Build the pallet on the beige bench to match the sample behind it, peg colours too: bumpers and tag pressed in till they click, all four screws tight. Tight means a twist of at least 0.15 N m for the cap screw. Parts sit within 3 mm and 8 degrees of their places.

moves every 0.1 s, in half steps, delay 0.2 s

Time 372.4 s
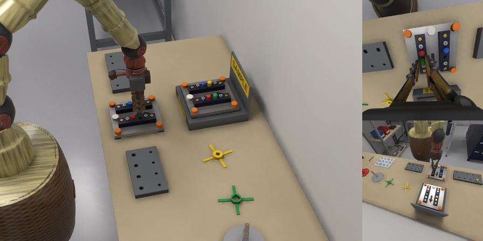C544 R465806573500600500486500599016e423650531

R499510497
R497514498
R497512498
R497506498
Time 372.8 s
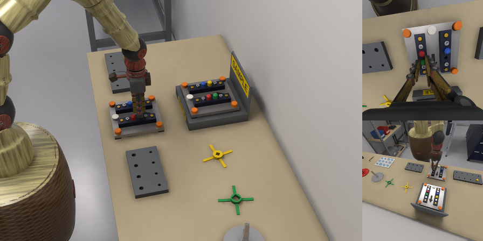C544 R466809573500600500486500599016e424652532

hold
hold
R498498496500500500510
R498498496500500500508
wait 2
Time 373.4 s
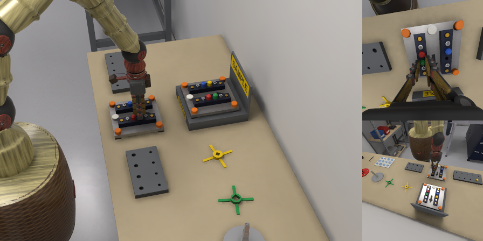C544 R466810573500600500486500599016e424652533

hold
hold
R500494500
R498482499
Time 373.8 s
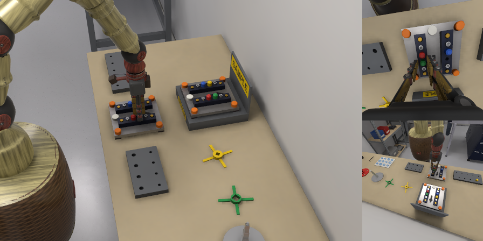C544 R465810573500600500486500599026e424652533

R499470502500500500505
R495460516
R490460538
R483468569
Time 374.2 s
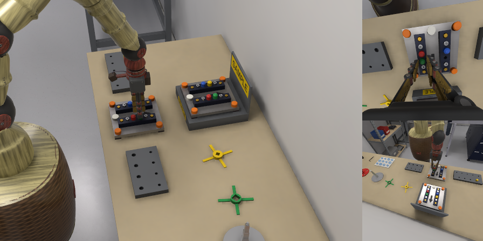C544 R465805574500600500486500599024e422650532

R478480594
R474492605
R475494606
R475496603
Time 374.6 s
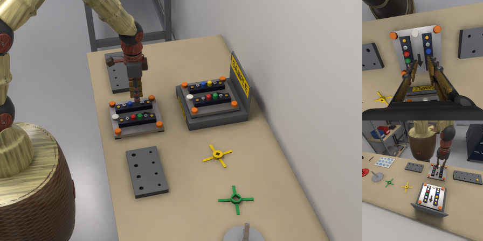C544 R462801592500600499486501599030e419651540

R475494603
R475496603
R475496606
R474498605
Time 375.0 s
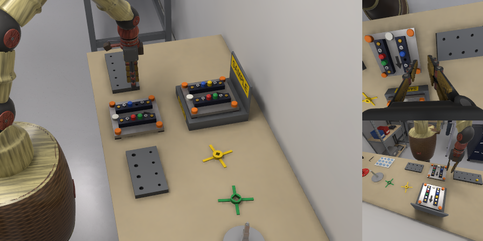C544 R457801614500600499486501599030e417657551

R474496605
R475496603
R476496604
R476496604
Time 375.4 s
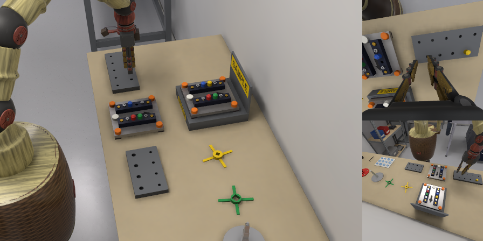C544 R452801636500600499486501599030e414666563

R475496606
R475502603
R475510599
R480522579
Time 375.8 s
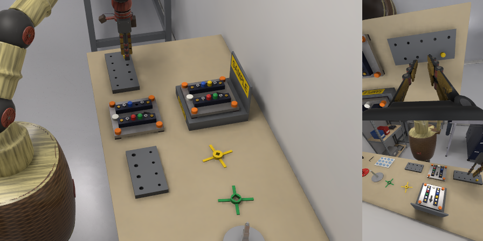C544 R447802658500600499486501599030e412679574

R487530555
R491530527
R495520509
R498508499
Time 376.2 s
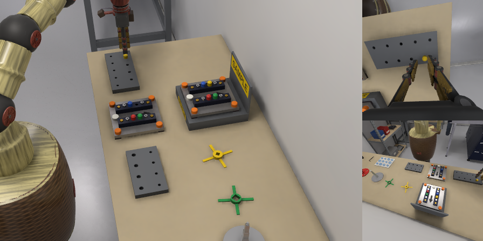C544 R444808672500600499486501599030e411692582

hold
hold
hold
hold
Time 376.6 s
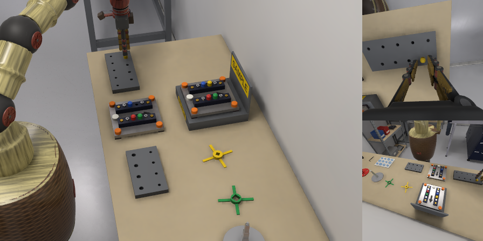C544 R444810672500600500486500599030e411693583

hold
R499494495
hold
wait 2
R499512497
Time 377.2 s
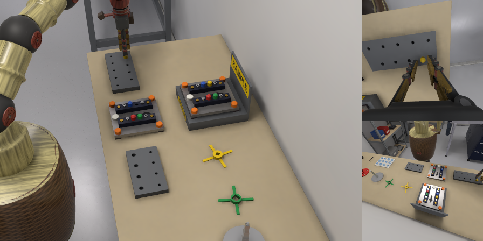C544 R444809672500600500486500599030e411692582

R499524497
R498526496
R498514499
R498504496
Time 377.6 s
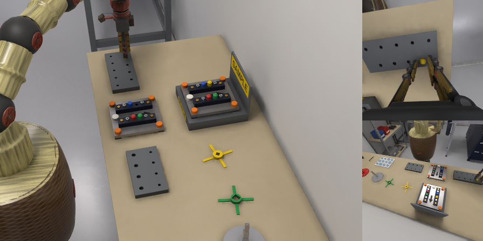C544 R445814672500600500486500599030e412695583

hold
hold
R499496497502500501470
hold
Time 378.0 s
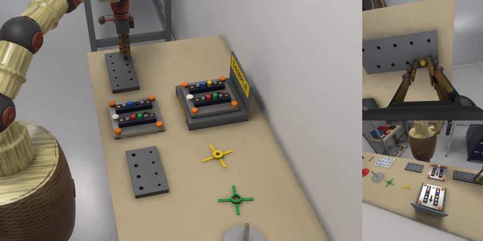C544 R444815672500600500486500599030e412696583

hold
hold
hold
hold
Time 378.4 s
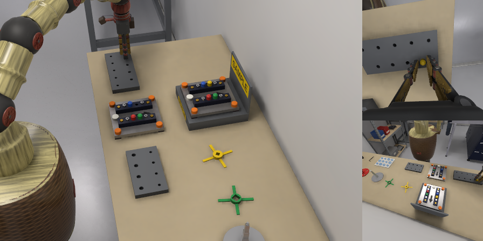C544 R445815672500600500486500599017e412696583

hold
hold
R498492496
R498478496
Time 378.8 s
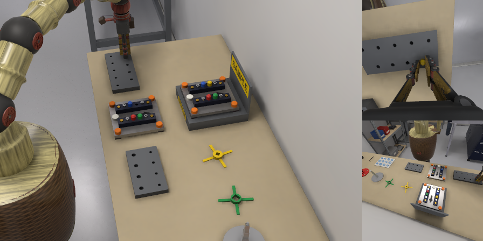C544 R445815672500600500486500599016e412696583

R498460496
R498444492
R501434482
R507430456
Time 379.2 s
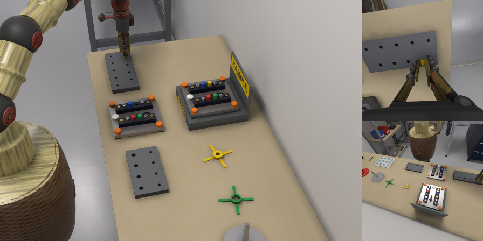C544 R444809672500600501486499599016e411691582

R513434429
R519454407
R521474396
R521492392
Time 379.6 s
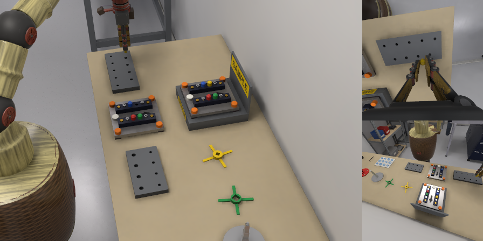C544 R447797659500600501486499599016e412675573

R521496392
R522498390
R521496392
R521494392
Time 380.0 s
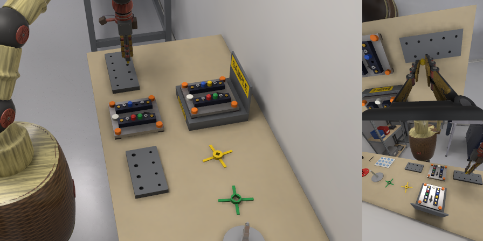C544 R452796637500600501486499599016e414663561

R522496390
R522496390
R521498392
R520504394
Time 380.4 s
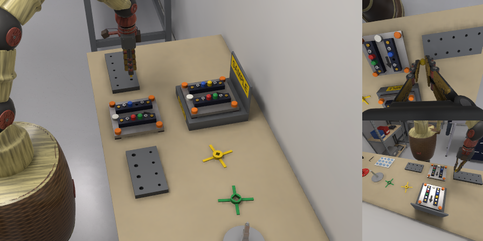C544 R456796615500600501486499599016e415655549

R520512398
R516524417
R511532442
R505532468
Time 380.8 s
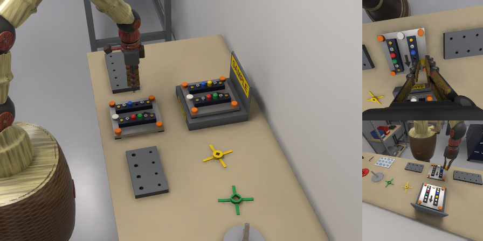C544 R460799595499600501486499599016e418651540

R501524487
R499510497499500497500
hold
hold
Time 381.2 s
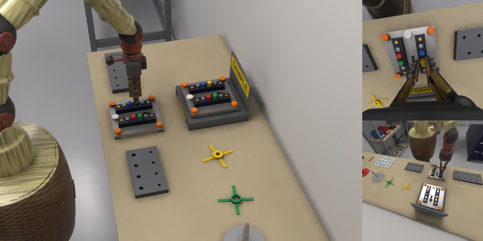C544 R461805592500600500486500599016e420653540

R498496496
hold
R499502497
R499506497
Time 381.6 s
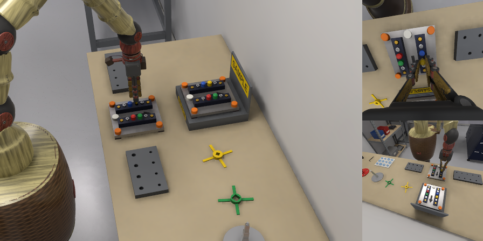C544 R461805592500600500486500599016e420653540

R499508497
R499506497
R499508497
R498512496
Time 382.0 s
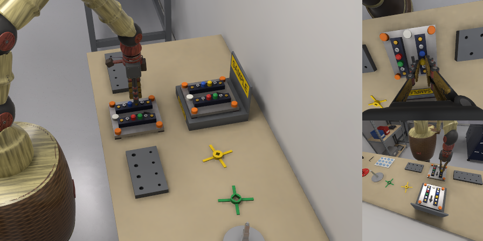C544 R461806592500600500486500599016e420654541

R498516496
R498514496
R498506496
hold
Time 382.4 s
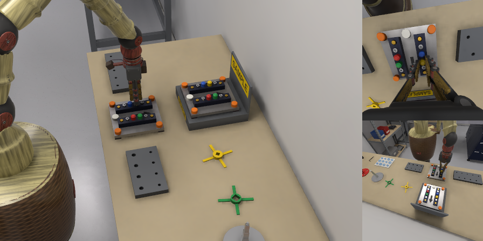C544 R461809592500600500486500599016e421656542

hold
R498500496499500502510
R498500496499500502508
hold
hold
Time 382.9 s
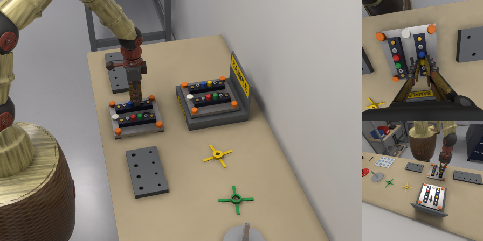C544 R461810592500600500486500599016e422656542

hold
hold
R499488497
R499476497
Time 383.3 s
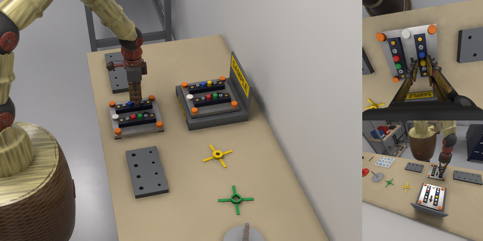C544 R461810591500600500486500599024e422656542

R498458496501498498540
R497440494501496498540
R494420487500494500540
R488404470499492502540
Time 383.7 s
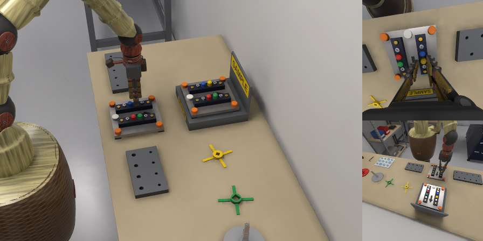C544 R461803591500600500484500599024e419652539

R484406460500492500540
R484422456500492500540
R485446461497494501539
R490466473497496501500
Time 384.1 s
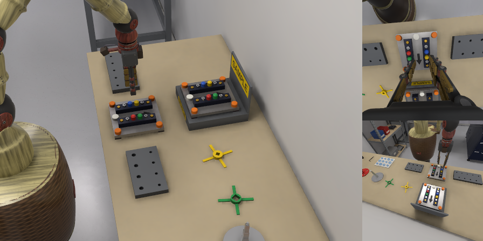C544 R458786584501600501479499598049e411640528

R493482484
hold
hold
hold
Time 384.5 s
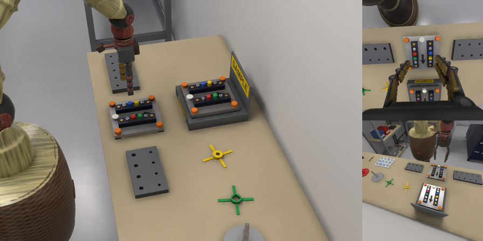C544 R457781581500600500477500597080e409637524

hold
R498496496
hold
hold
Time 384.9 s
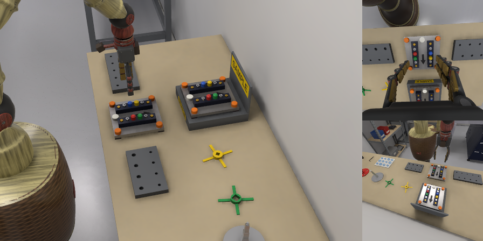C544 R457781581500600500477500597080e409637524

hold
hold
hold
hold
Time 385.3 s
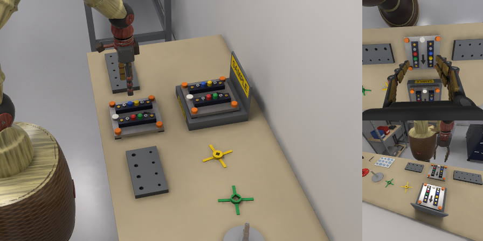C544 R457781581500600500477500597080e409637524

done
